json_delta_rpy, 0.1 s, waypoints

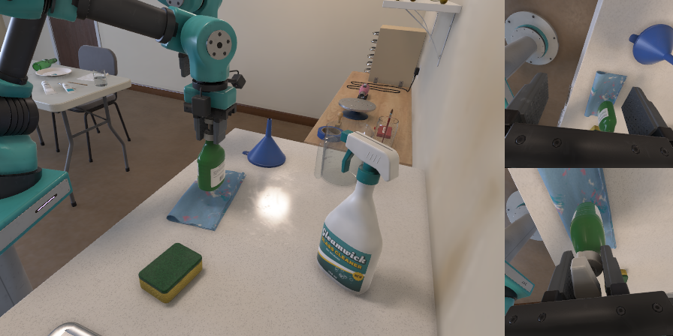R 653 87 1079, 0 0 -100, 98 -22 0, 30. L 570 321 1144, 0 0 -100, 100 -9 0, 94. Camera 826 -530 1373, -11 86 -51, 99 16 5

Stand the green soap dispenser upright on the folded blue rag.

{"right": {"position": {"x": -3.8, "y": 10.3, "z": -4.0}, "rotation": {"roll": 0.1, "pitch": -0.1, "yaw": 0.0}, "grip": 0.25}, "left": {"position": {"x": 0.0, "y": -0.2, "z": 0.1}, "rotation": {"roll": 0.3, "pitch": -0.1, "yaw": 0.2}}}
